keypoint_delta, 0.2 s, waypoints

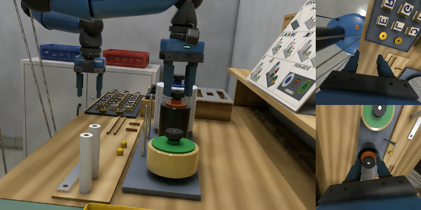R 60 136 714, 0 100 0, -95 0 -32, 44. L -213 220 982, -1 100 1, 100 1 3, 52. Base. Camera 303, 2 24 97, 100 -8 0

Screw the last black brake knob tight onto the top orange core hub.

R500500500487500522513500477 L500500500500500500500499500 B500500500
